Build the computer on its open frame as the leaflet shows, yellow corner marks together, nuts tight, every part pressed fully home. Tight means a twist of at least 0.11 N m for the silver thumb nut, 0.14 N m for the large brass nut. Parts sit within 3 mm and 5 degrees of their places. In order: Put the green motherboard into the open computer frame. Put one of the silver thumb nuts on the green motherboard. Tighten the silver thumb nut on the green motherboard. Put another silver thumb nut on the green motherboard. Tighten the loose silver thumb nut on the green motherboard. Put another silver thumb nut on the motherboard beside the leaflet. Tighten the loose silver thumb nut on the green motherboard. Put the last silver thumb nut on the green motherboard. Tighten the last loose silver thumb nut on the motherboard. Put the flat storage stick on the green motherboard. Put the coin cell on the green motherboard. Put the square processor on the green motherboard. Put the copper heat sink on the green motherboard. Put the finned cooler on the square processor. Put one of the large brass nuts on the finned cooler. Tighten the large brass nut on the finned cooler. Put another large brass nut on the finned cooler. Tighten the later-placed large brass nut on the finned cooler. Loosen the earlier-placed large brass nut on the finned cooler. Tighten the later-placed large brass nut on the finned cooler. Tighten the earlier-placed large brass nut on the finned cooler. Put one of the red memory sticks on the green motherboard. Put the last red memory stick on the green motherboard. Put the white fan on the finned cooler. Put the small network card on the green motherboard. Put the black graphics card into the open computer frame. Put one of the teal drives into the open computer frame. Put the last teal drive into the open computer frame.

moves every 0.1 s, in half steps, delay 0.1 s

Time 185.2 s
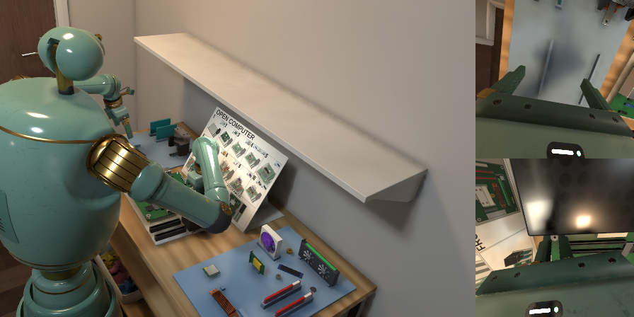C532 R493731545497600503430500429015e507689475 L411713620521596516564499423110e326666602

R500502500502522499500
R500502500502550499500
R500502500500576500500
R500502500500596500500
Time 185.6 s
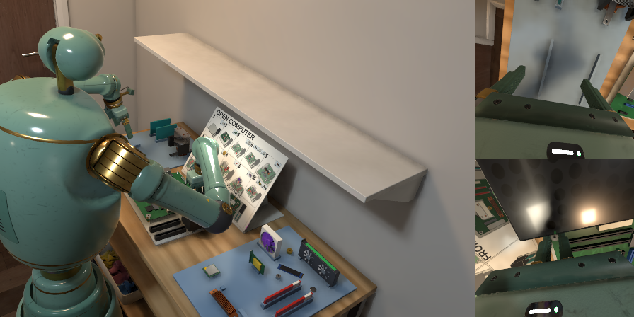C532 R493731545498600504414501449015e507688475 L411713620521596516564499423110e326666602

R500502500500606500500e504494499
R500502500500608500500
R500502500500608500500
R500502500500610500500
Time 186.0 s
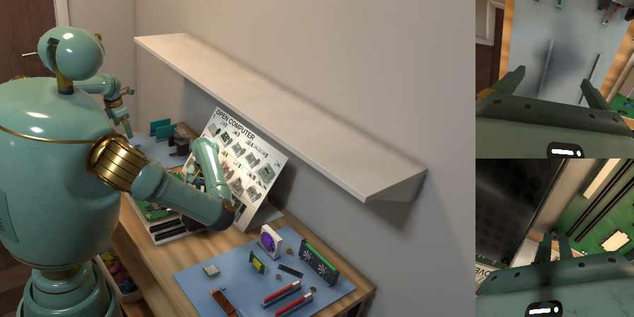C532 R493731546501600504403500525015e509686475 L411713620521596516564499423110e326666602

R500502500500608500500e504496499
R500502500501608502500
R500502500500608500500
R500502500500608500500
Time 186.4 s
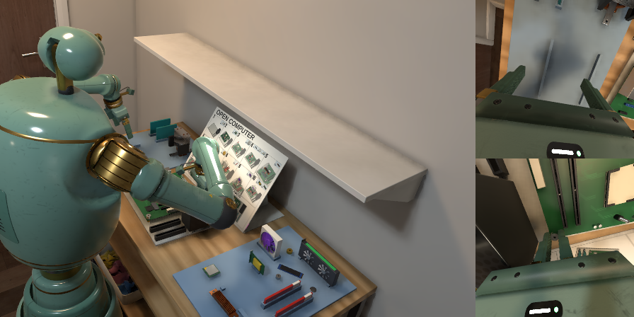C532 R494731547503600502452500588015e510684475 L411713620521596516564499423110e326666602

R500502500500608500500e504496499
R500500500500608500500
R500500500500608500500
R502502499500608500500
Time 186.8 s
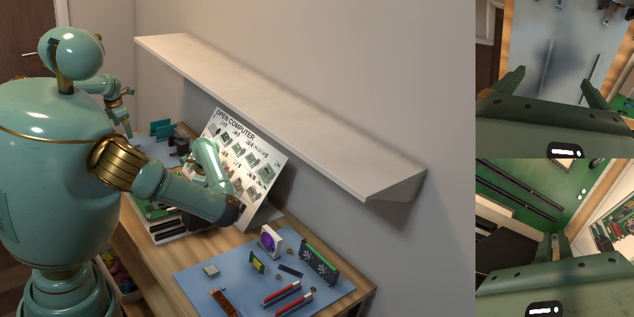C532 R495731546504600499532500595015e512682475 L411713620521596516564499423110e326666602

R502502499500608500500
R502502499500608500500e502496499
R500502500500608500500
R500502500502608499500
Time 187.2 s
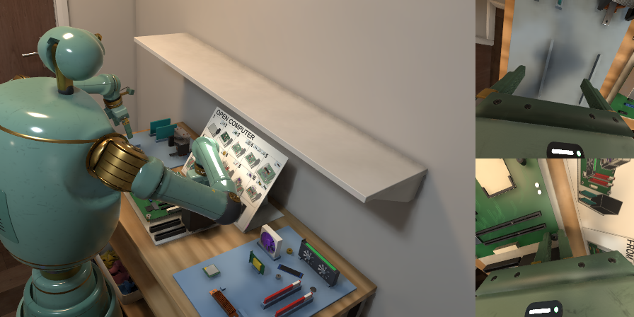C532 R495731546501600497591500542015e513680476 L411713620521596516564499423110e326666602

R500502500503608501500
R500502500501608502500
R502502499500608500500e503496501
R502502499500606500500
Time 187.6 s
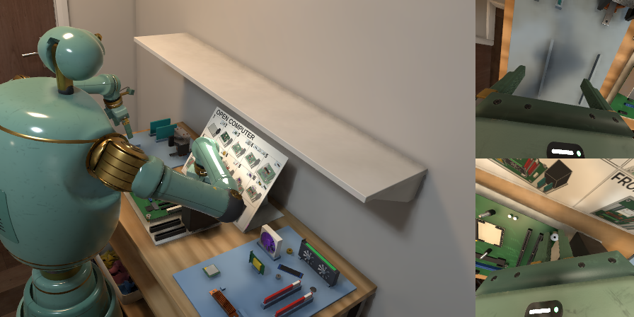C532 R495731545499600497592500462015e514678476 L411713620521596516564499423110e326666602

R502502499500606500500
R500504500500608500500
R500504500501608502500
R500504500501604502500e502498499
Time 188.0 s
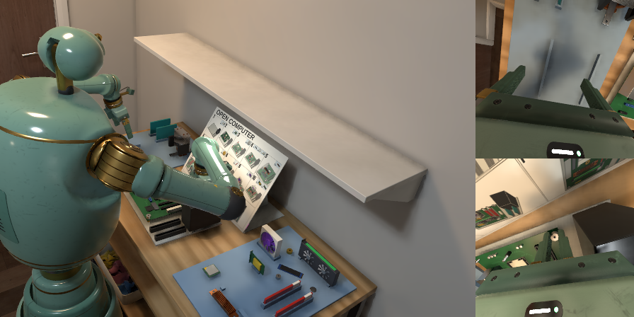C532 R494731544497600499535500406015e515676476 L411713620521596516564499423110e326666602

R500504500500584500500
R500504500500560500500
R500504500500534500500
hold
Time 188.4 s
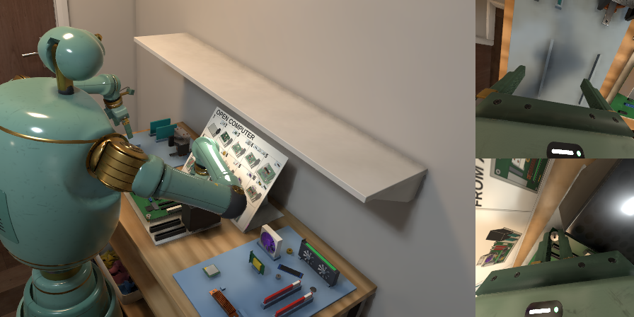C532 R494731545497600501480500402015e516675476 L411713620521596516564499423110e326666602

hold
R500504500500500500515
R500504500500500500507
R500500500
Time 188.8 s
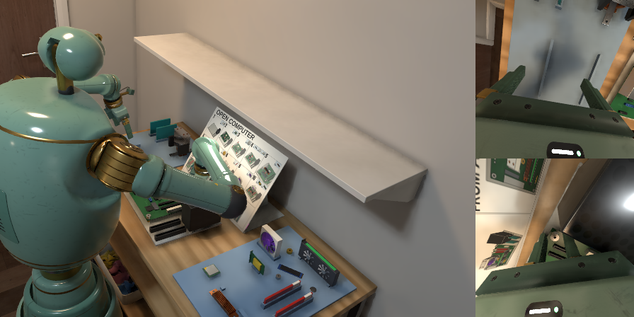C532 R494731545497600501478500403030e516675476 L411713620521597516564499423110e326666602

R499494498
R499492498500496500500
R499494498500476500500
R499496498500454500500
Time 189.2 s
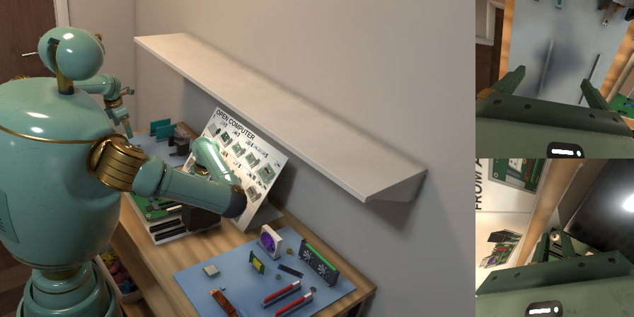C532 R494730545497600501481500402022e516674477 L411713620521596516564499423110e326666602

R501498497500426500500
R502498499500404500500
R500500500500394500500e492514497
R498500501500392500500
